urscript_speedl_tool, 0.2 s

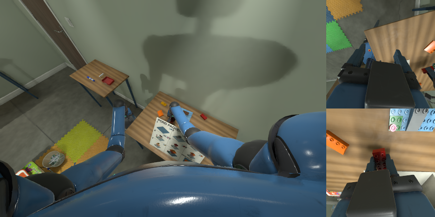R 87 928 458, 0 100 0, 96 0 -28, 30. L -289 827 403, 0 100 -1, 85 0 53, 84. Base. Camera 1752, 0 85 53, 100 0 0

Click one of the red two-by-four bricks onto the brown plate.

speedl(in_tool([0.084, 0.067, -0.112, 0.00, -0.01, 0.18]), a=5) # right
rq_move(208) # right
speedl(in_tool([0.000, 0.000, 0.000, 0.00, 0.00, 0.00]), a=5) # left
rq_move(26) # left
set_base([0.000, 0.000, 0.00])
